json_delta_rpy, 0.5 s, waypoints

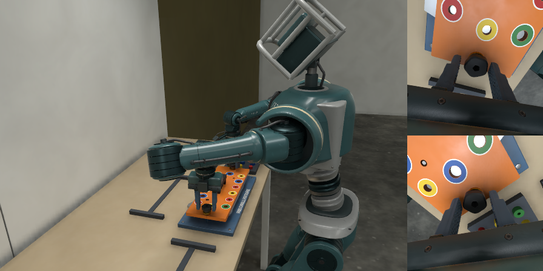R 369 -211 83, 0 0 -100, 95 -30 0, 44. L 324 152 83, 1 1 -100, -98 -22 -1, 44. Base. Camera -129 1049 699, 42 -84 -34, -90 -44 -4

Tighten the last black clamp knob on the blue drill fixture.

{"right": {"position": {"x": 0.2, "y": 0.6, "z": 0.7}, "rotation": {"roll": 0.2, "pitch": -0.1, "yaw": 62.8}}, "left": {"position": {"x": -0.1, "y": -0.2, "z": -0.1}, "rotation": {"roll": -0.3, "pitch": 0.0, "yaw": 62.8}}, "base": {"forward": -0.2, "left": -0.3, "turn_left": 0.0}}
